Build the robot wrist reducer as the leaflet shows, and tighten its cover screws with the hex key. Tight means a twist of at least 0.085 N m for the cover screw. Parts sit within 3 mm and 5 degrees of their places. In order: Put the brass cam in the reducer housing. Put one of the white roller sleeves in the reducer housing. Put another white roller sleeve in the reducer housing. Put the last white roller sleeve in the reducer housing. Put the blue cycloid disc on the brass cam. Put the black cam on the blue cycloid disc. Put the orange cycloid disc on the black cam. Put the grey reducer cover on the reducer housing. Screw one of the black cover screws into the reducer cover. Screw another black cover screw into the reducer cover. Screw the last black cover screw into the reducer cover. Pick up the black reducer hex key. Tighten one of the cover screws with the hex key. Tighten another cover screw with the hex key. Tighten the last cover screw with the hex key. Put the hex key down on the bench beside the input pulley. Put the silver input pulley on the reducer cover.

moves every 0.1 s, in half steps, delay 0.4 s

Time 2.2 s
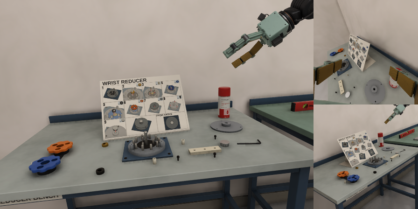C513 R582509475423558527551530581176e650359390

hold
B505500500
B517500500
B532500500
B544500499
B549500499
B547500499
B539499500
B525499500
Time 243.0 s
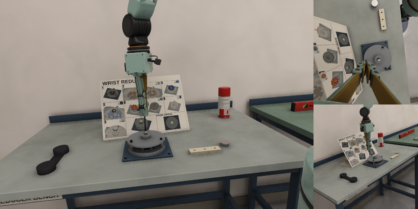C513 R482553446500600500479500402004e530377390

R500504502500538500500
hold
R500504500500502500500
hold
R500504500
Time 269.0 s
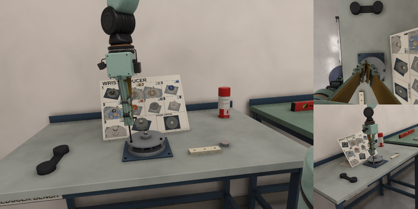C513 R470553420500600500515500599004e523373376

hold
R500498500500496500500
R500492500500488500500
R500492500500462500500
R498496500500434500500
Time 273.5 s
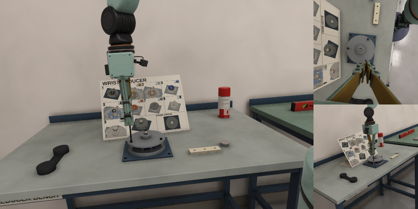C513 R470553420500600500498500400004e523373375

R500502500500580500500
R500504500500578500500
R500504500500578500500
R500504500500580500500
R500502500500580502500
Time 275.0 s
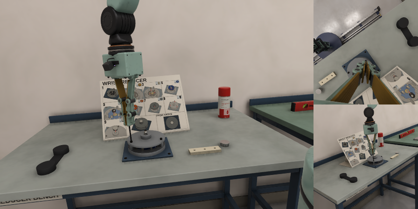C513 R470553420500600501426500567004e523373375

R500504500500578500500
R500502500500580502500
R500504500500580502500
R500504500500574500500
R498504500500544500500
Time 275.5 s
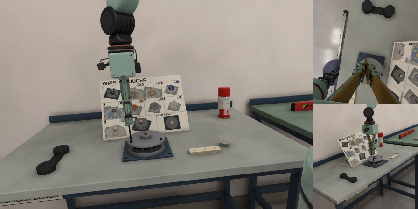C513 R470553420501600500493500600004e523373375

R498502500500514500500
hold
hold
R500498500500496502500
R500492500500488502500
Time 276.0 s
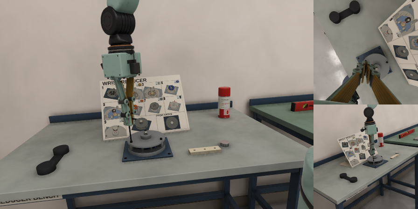C513 R470553420500600500549500587004e523373375

R500492500500460500500
R500496500500432498500
R500500502498420498500
R500500500498420500500
R500500500500420500500
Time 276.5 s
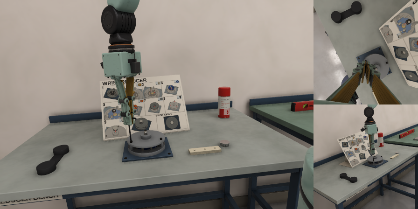C513 R470552420499600501542500591004e523372375

R500500500500420500500
R500500500500420500500
R500500500500420500500
R500500500500420500500
R500500500500420500500
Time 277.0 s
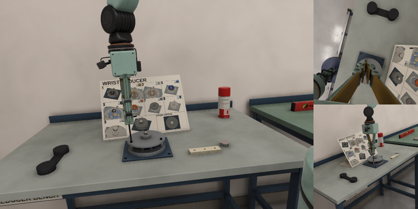C513 R470552420500600500469500595004e523372375

R500500500500418500500
R500500500500418500500
R500500500500420500500
R500500500500420500500
R500500500500418500500
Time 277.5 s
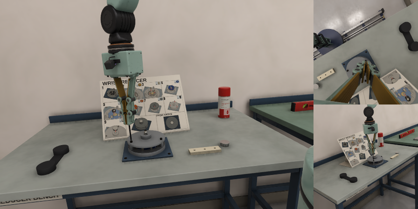C513 R470552420500600500411500546004e523372375

R500500500500418500500
R500500500500420500500
R500500500500420500500
R500500500500420500500
R500500500500420498500
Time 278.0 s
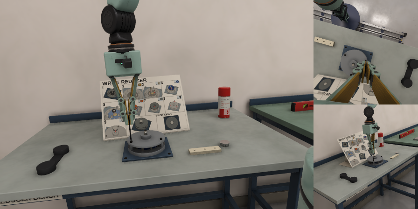C513 R470552420500600500404500470004e523372375

R502500500500420498500
R500500500500420500500
R500500500500420500500
R500500500500418500500
R500500500500418500500
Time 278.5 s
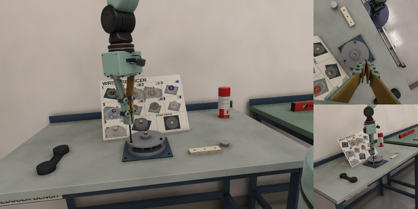C513 R470552420500600500452500412004e523372375

R500500500500420500500
R500500500500420500500
R500500500500418500500
R500500500500418500500
R500500500500420500500
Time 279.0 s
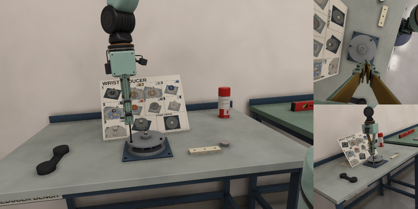C513 R470552420500600500528500404004e523372375

R500500500500420500500
R500498500500420500500
R500498500500420500500
R500500500500424500500
R500506500500454500500
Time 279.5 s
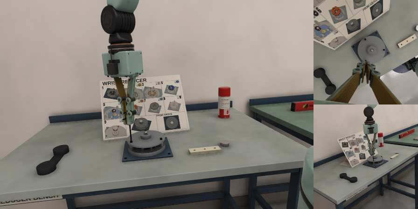C513 R470552420500600500587500451004e523372375

R500510500
R500506500500498500500
R500502500
hold
hold
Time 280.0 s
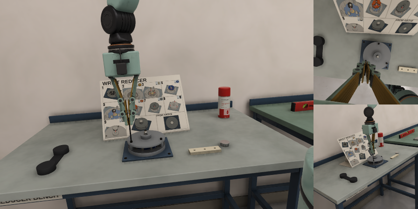C513 R470553420500600500600500508004e523372375

R500502500500532500500
R500504500500562500500
R500504500500574500500
R500504500500574500500
R500504500500576500500
R500504500500576500500
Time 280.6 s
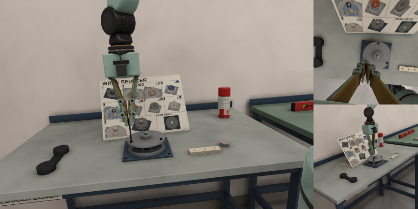C513 R470553420500600500600500499004e523373375

R500504500500574500500
R500504500500574500500
R500504500500576500500
R500504500500576500500
R500504500500574500500
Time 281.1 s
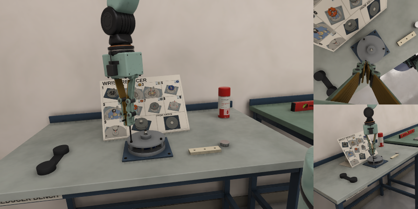C513 R470553420500600500575500434004e523373376

R500504500500570500500
R500504500500544500500
hold
hold
hold
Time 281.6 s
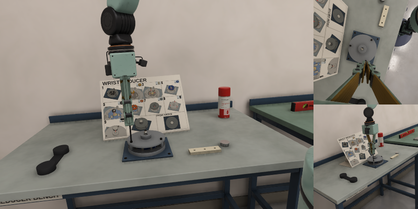C513 R470553420500600500515500401004e523373376

R500504500500528500500
R500504500500556500500
R500504500500566500500
R500504500500562500500
R500504500500538500500
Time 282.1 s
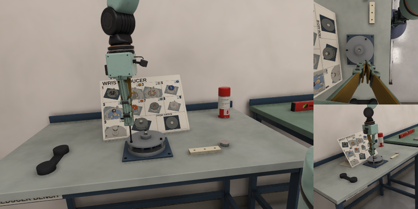C513 R470553420500600500495500400004e523373376

hold
hold
R500504500500528500500
R500504500500556500500
R500504500500566500500
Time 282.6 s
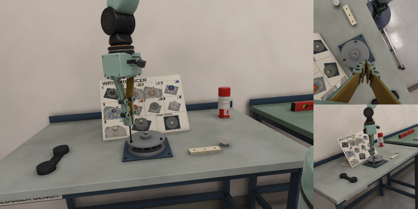C513 R470553420500600500449500414004e523373376

R500504500500562500500
R500504500500538500500
R500504500500514500500
hold
hold
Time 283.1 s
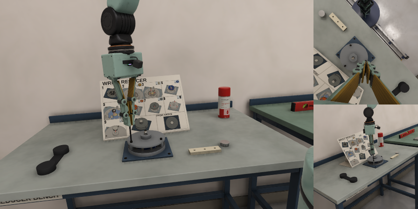C513 R470553420500600500423500436004e523373376

hold
hold
R500500500502528500500
R500500500502556500500
R500500500500564500500
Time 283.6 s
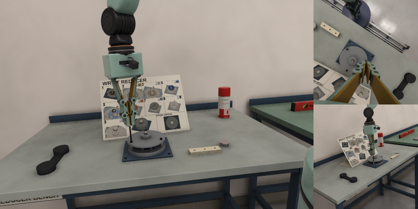C513 R470554420500600500413500450004e522373376

R500500500500560500500
R500500500500538500500
hold
hold
R500500500500528500500
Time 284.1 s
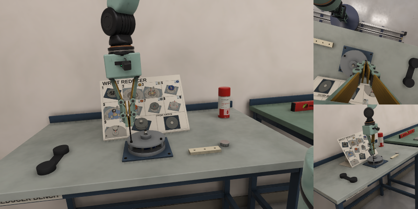C513 R470554420500600500401500486004e522373376

R500500500500556500500
R500500500500566500500
R500500500500562502500
R500500500500538502500
R498500500500514500500
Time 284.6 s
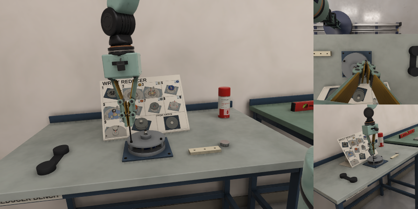C513 R470554420500600500401500512004e522373376

R498500500500504500500
hold
hold
R498500500500486502500
R498498500500472502500
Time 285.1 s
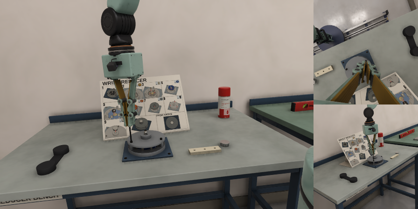C513 R470554420501600500411501545004e522373376

R500490500502478502500
R502478502504490502500
R507464512508492504500
R514458529514488505500
R527456554524478503500
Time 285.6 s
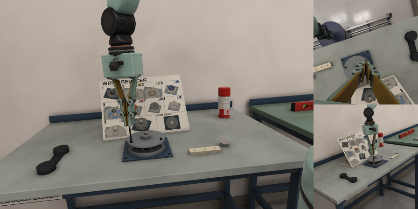C513 R470554420500600500406500533004e522373376

R540458570530472502500
R551462583532474504500
R561466590530480506500
R571470592525490510500
R579474591521500513500
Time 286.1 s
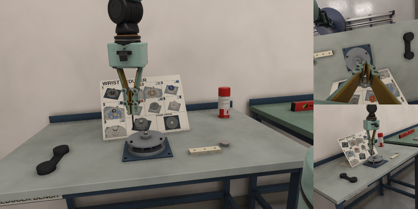C513 R474544428495599513402492518004e531367371

R587480587517510515500
R593486584513518517500
R600492578509524519500
R606494570507524518500
R612496565507522516500
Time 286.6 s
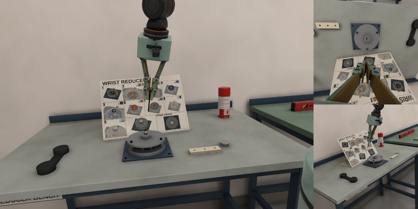C513 R492536452482593532402480505004e548361371

R619500557505522514500
R622512541505516510500
R619520525504510506500
R612526509504504504500
R607532494502498504500
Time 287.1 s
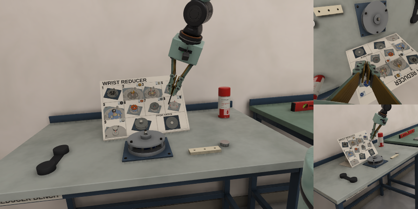C513 R519537469473587542410462521004e563360380

R599534482500494504500
R592536471496490504500
R582538463494488504500
R579540457494488506500
R573540448492486508500
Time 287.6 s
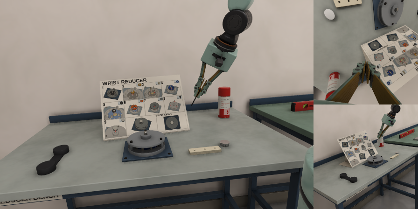C513 R549543473467583546414453522004e581363391

R569540444491486512500
R566540438489486513500
R560540433489486515500
R554542429487486519500
R550542427487486521500
